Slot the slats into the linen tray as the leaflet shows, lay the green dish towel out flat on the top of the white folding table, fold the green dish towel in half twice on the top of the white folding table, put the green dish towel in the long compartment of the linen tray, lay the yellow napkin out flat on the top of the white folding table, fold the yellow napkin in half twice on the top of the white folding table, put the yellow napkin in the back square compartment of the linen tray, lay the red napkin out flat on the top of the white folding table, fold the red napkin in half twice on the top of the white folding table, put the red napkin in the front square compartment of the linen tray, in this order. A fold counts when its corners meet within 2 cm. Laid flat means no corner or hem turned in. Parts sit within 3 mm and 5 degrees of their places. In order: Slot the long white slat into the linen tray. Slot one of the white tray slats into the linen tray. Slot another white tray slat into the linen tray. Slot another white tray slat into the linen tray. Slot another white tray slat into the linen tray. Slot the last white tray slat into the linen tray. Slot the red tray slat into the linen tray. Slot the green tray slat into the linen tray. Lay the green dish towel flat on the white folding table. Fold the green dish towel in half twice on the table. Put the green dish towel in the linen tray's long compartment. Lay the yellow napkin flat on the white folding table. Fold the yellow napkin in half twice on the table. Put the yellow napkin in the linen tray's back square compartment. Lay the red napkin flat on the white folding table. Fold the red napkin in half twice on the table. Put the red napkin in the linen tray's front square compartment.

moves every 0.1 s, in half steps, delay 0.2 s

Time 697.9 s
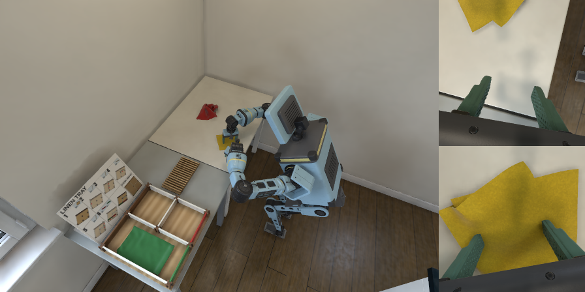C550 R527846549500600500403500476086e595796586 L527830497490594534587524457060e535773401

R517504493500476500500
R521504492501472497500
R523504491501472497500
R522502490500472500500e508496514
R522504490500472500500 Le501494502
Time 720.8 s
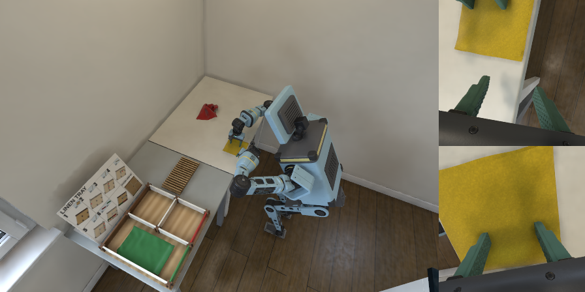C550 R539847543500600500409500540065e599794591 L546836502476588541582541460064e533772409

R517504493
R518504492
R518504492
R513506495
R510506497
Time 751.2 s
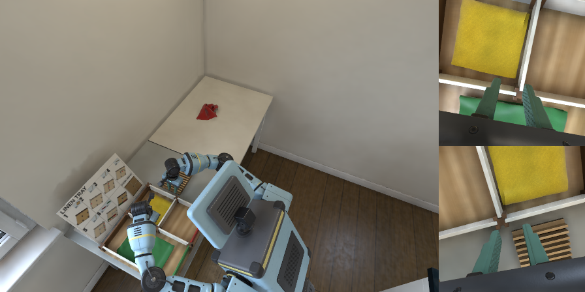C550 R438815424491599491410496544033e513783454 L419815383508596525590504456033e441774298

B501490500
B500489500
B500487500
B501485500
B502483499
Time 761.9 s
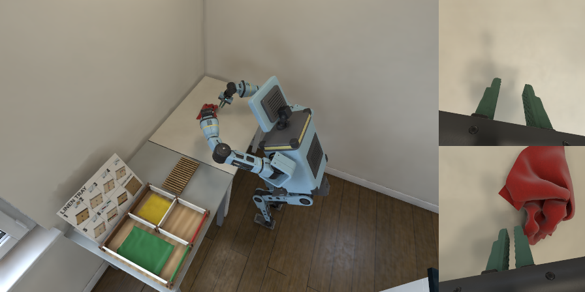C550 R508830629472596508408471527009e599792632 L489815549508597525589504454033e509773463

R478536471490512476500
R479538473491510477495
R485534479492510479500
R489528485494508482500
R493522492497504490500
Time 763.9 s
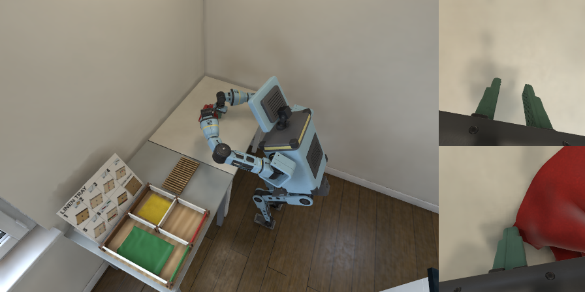C550 R509847615499600500409499541000e586797621 L489815549508596525589504454033e509774463

R532506447
R527506440
R525506436
R523506436
R524508438e498502497
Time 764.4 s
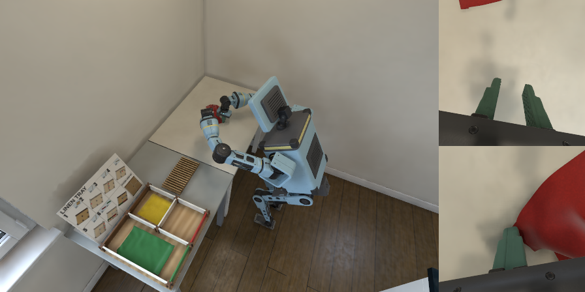C550 R517847600499600500409499541000e590799625 L489815549509596525589504454033e509774464

R524508438
R525508439
R526510441
R527510440
R528510442
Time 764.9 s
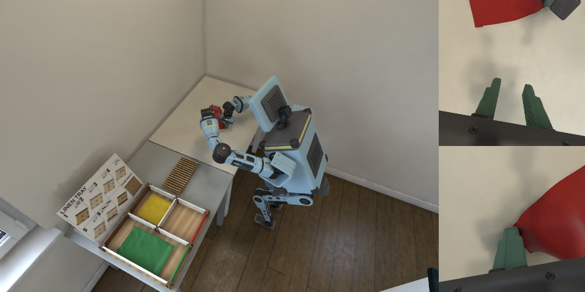C550 R523847584499600500409499541000e589800624 L489815549509596525589504454033e509773463

R528510444
R527510447
R527510447e489502490
R526510453
R521508465
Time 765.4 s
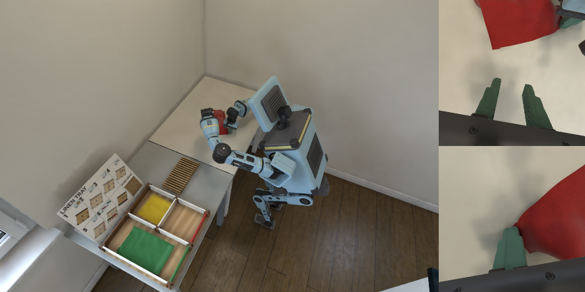C550 R530847570499600500409499541000e587801621 L489815549508597525589504454033e509773463

R514508480
hold
hold
hold
R502502496
R502494496
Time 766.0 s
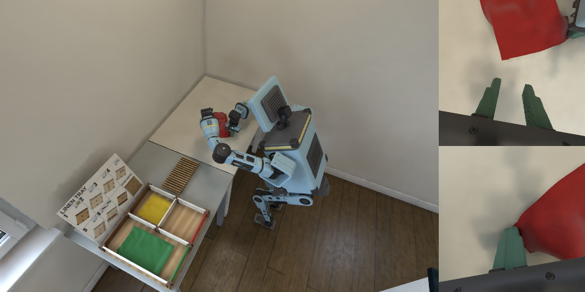C550 R533847565499600500409499541000e586801620 L489815549508596525589504454033e509773463

R502488496
R503486498
R505494497
R506502499
R504510500
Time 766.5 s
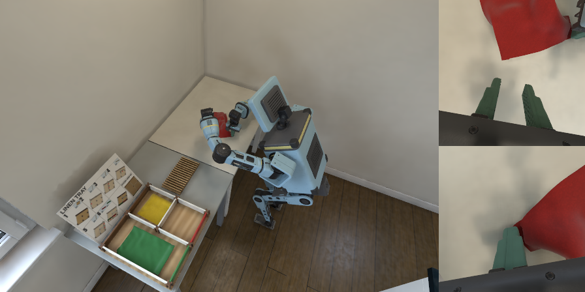C550 R534845564500600500409500541000e586800620 L489815549508596525589504454033e509773463

R503512501
R502512499
R502512499
R505508497
R510510494
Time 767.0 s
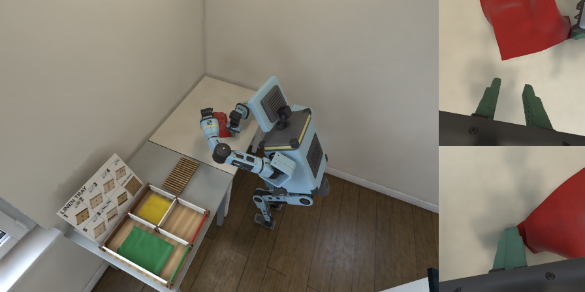C550 R534847564500600500409500541000e586801621 L489815549508596525589504454033e509773463

R518510492
R524508490
R518508492
hold
hold
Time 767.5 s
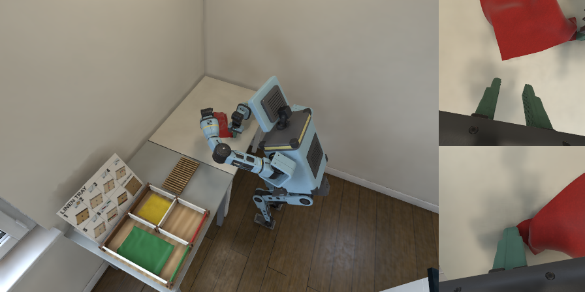C550 R538847562499600500409499541000e587802621 L489815549509596525589504454033e509773463

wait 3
B496500500
B484500501
B468500503
R511508496 B455500504
B449500505
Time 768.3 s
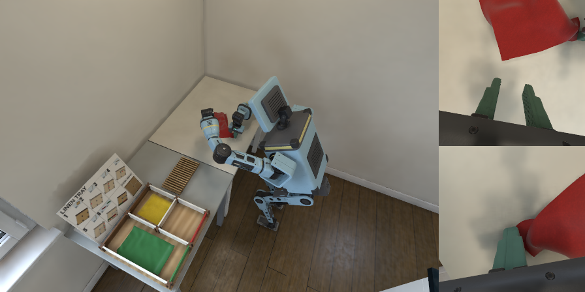C550 R541847561499600500409499541000e593802618 L492816547509597525589503455033e515774460

B452500504
B462500503
B477500502
hold
hold
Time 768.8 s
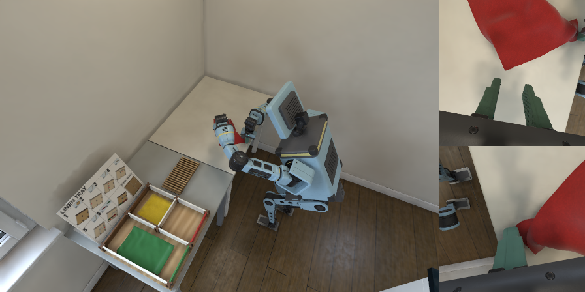C550 R564847547499600500408499539000e611802607 L514815534508596525590504456033e536773448

hold
hold
hold
hold
hold
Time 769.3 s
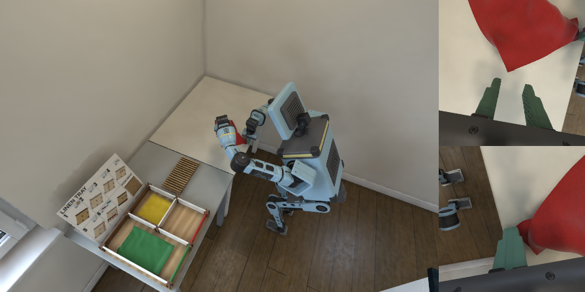C550 R563847547499600500408499539000e611802607 L514815534508596525590504456033e535773448

R498496501500502500500
R498492501499504498500
R495488503
R493490504
R490496506
R490502506
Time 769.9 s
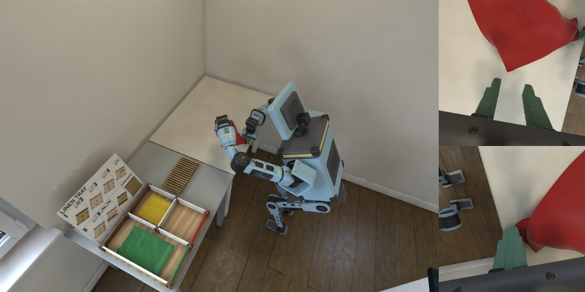C550 R563845548500600499409500541000e611801607 L514815534508596525590504456033e536773448

R493508504
R498512501
R500512500
R500510500
R503508498
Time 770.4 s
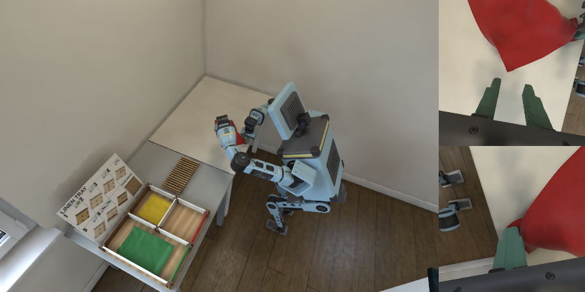C550 R561847549500600500409500540000e611802607 L514815534508596525590504456033e536773448

R509508495
R516508491
R521508488
R522508490
R520508491
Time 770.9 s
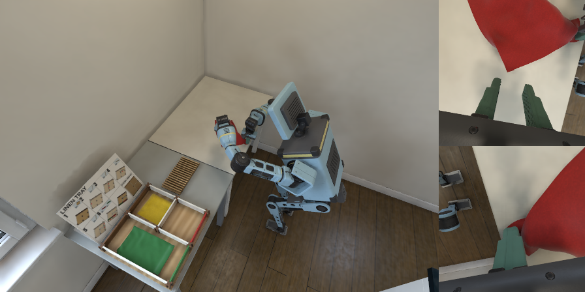C550 R563847547500600500409500541000e611803607 L514815534508596525590504456033e536773448

R517506493
R513506495
R508506498
hold
hold
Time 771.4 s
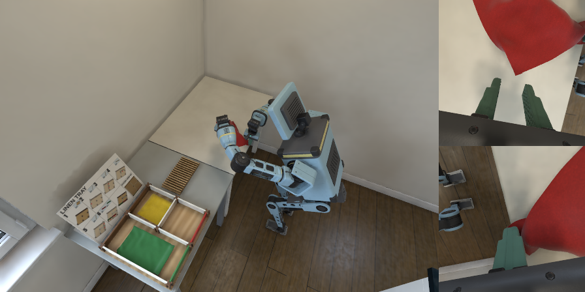C550 R567847545500600500409500540000e612803608 L514815534508596525590504456033e536773448

R504494500503500505514
R508482498506500510509
R507476496506500515500
R507476496507500517508
R509482495511500523500
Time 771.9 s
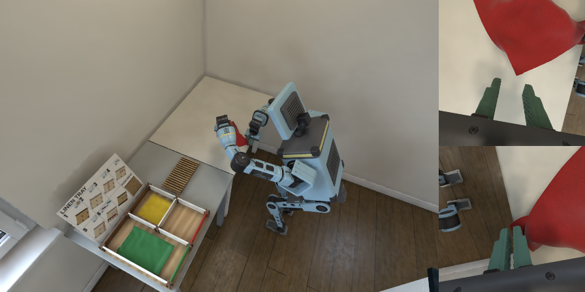C550 R568844545494600503409493540008e612801608 L514815534508596525590504456033e536773448

R509488495515500530518
R509490495515500533500e498482501
R510492494515500533509
R509496495516500535500e493482492
R506500494516500535505e488470488
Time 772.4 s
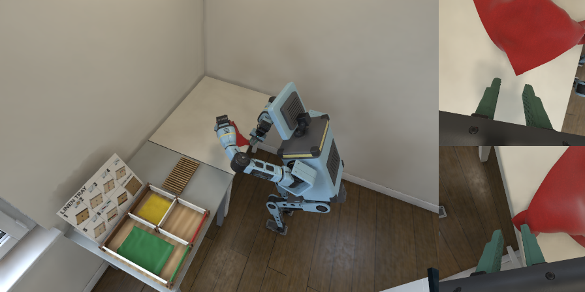C550 R570840544468594514414465538033e612797609 L514815534508597525590504456033e536774448

R504508495515500533500
R502518499516500532505e482486481
R498522501516500532500e478478474
R497520502514500529500e476478470
R498514501507500517500
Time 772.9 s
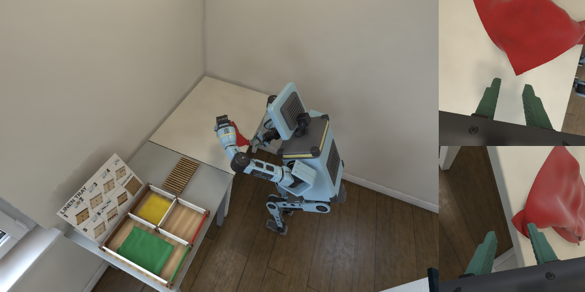C550 R571842543440575527431434530046e607791604 L514815534508596525590504456033e536773448

hold
hold
hold
R490502499504500507500
R480502498506500515500
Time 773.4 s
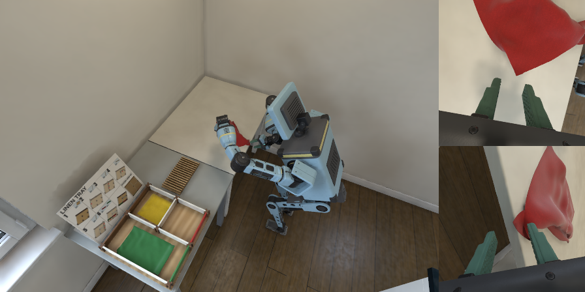C550 R571845543432567530439426527046e605790601 L514815534508596525590504456033e536773448

R478502501506500515500
R478500506505500513500
R481500507505500509500
R482500506503500505503e498490497
R487498505
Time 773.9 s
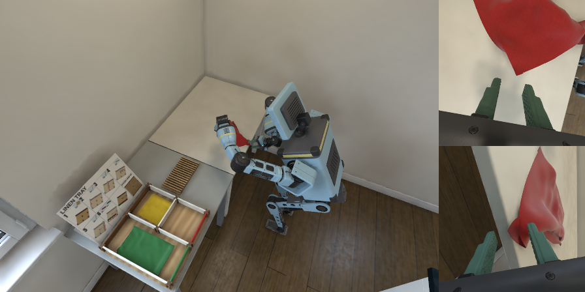C550 R566845544425557534448418523046e603791599 L514815534508597525590504456033e536773448

R491498505500500500491
R497496502
R500494500500500500486
R503492501
R503492501500500500495
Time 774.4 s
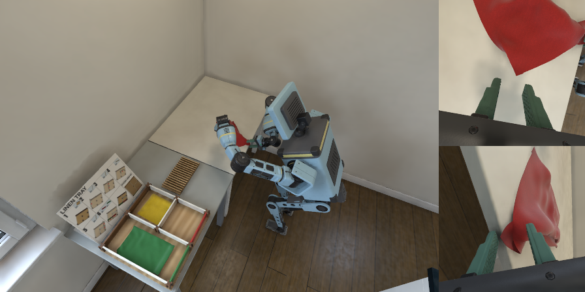C550 R563844545424556534449417523035e604789599 L514815534508597525590504456033e536773448

R502492499
R500492500500500500496
R497492502
R495494503
R495498503
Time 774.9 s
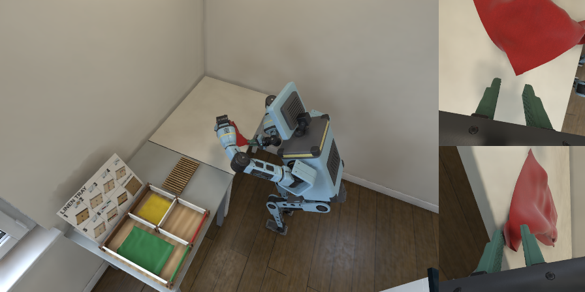C550 R564842545424556534449417522026e604788600 L514815534508596525590504456033e536773448

R495498503
hold
R500500500500500500503
hold
R500502500500500500495
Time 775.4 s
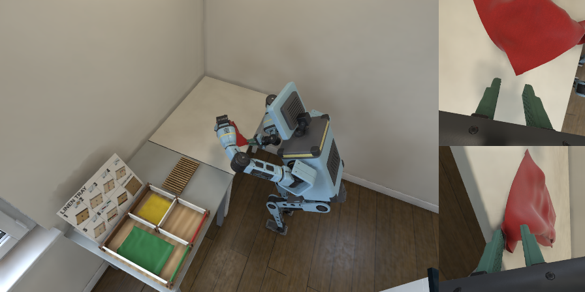C550 R562841545424556534449417523026e605787600 L514815534508596525590504456033e536773448

hold
R500500500
hold
hold
R500502500495500491500
R500504500492500482500
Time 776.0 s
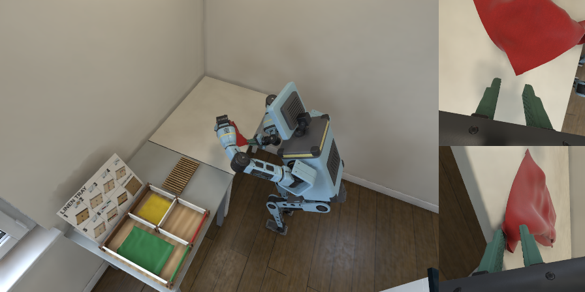C550 R563842545424556534449417523023e605788600 L514815534508596525590504456033e536773448

R498506501491500480500
R496506500491500480500
R496506500492500482500
R496504500493500488500
R497502502495500491500
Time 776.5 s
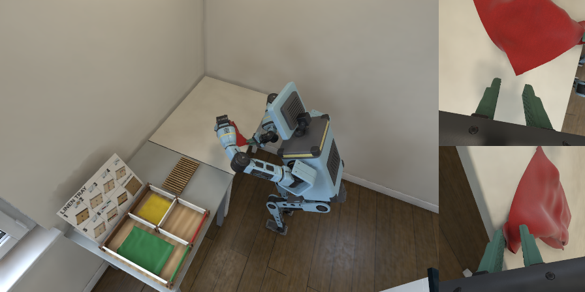C550 R562843545436571529435429529023e608787604 L514815534508596525590504456033e536773448

R497500502
R498500501499500498500
hold
hold
R502502499505500509496
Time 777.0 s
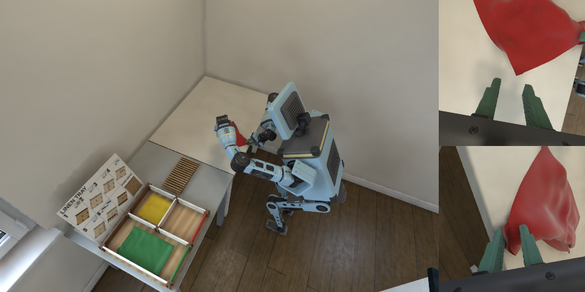C550 R561843546439574527432433531023e608787605 L514815534508596525590504456033e536773448

R505502497507500517489
R505502497507500517500
R504502500508500514495
R506504499
R505506497501500502495
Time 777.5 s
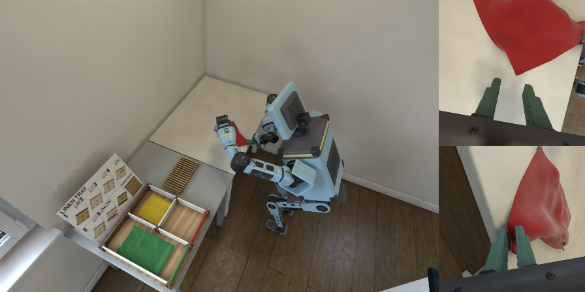C550 R562844545431565531441424526005e606789603 L514815534508596525590504456033e536773448

R503506498
hold
R502502499
R502502499
hold
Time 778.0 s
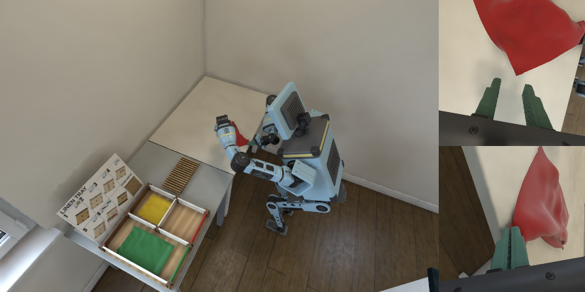C550 R563845545430564531441423526002e606790602 L514815534508596525590504456033e536773448

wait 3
R500488500499500498500
R500476500498500497500
R498468501497498495500
R496466505
R491462512498498497500
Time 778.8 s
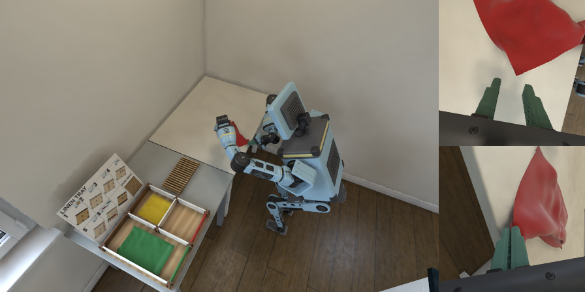C550 R563842545431566531440425527002e607787603 L514815534508596525590504456033e536773448

R488458519498496497500
R487454521498496497500
R489456520499496498500
R489460518501496497500
R490468515501496497500
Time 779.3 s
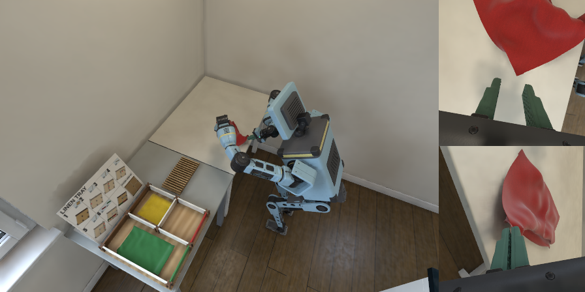C550 R561830549433569527436427526002e613780609 L514815534508596525590504456033e536773448

R493482508
R498494504
hold
hold
hold
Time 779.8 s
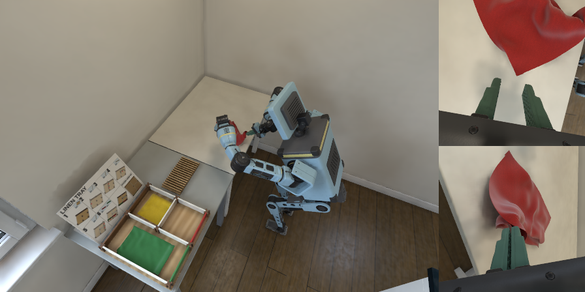C550 R559824552433569526435428524002e616777611 L514815534508596525590504456033e536773448

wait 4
R493486511503498501500 L501494495507492508500
R484468521505496501500 L502486487513484514500
R478452526508492502500 L504482484515482514500
R474442534511490503500 L505484485516482516500
R468436540514490504500 L504484486516482516500
R466436541514490504500 L504482486515482514500
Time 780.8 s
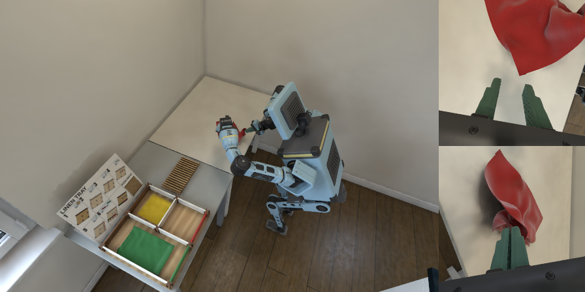C550 R555817557431567527435426518002e621773614 L515812531495594534593516467033e535771437

R465436539515490505500 L503482485515482514500
R466436536515490505500 L504482486516482516500
R469434534514490504500 L504482486516482516500
R471432533515490503500 L505482488516482516500
R473430532520488502500 L506482490516482516500
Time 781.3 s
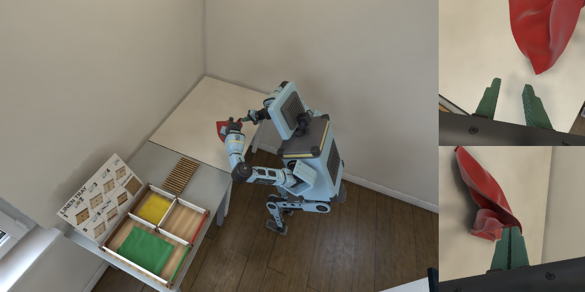C550 R545799567426561528437422501002e628767617 L516808527474585545593535488033e537769425

R475428533524486502500e521470497 L508484490515482514500
R477424532529484502500 L509484492518484511500
R479422528532484500500e505490497 L509484495521484508505
R478420526535484500500 L511484498521486504500e505498481
R477426525535484500500e500488496 L513490502522490499500
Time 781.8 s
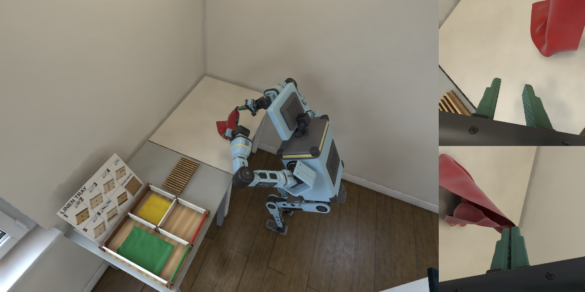C550 R538778576421553531440424476002e632760616 L518803525456573552588547510035e538770418

R479422524533484501500e500490496 L514488504526492497500
R480422525532484500500e495498496 L514488504527492496500
R483424522534484499500e494498494 L515490503526492494500
R485422518535484500500e492496493 L515486505526494494505
R486426513534486499500 L516486507528494493500
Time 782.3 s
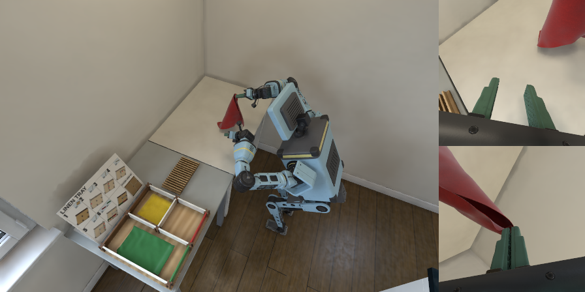C550 R532757583416543533446437444002e631758615 L521799525451560563587540529038e539772413

R487432510535488496500e491482484 L518488508528494493500
R491434505536490495500e487484482 L518488508528494493500
R492434502536490495500e484488481 L518488511526494494500
R494432501535490496500e483488480 L518488511526492494500
R494430501535490496500e482488478 L515486510528492493504
